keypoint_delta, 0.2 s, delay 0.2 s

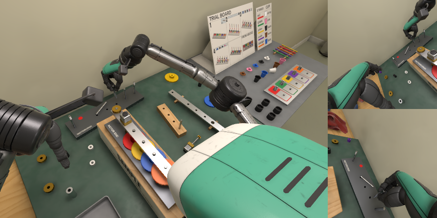R -154 502 536, 0 100 0, -97 1 24, 0, tips 15 41 124, 20 59 126, 3 52 125, -10 40 66, -22 40 59. L -212 373 210, 0 100 0, 62 0 -78, 96, tips 15 12 123, 21 -106 124, 4 -106 125, -13 -107 122, -28 -104 102. Base. Camera 621, 6 75 66, 100 -8 0

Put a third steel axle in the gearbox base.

R499517501499500500499500500t500500500i500499500m500500500r500500500l500500500 L500500500 B500500500
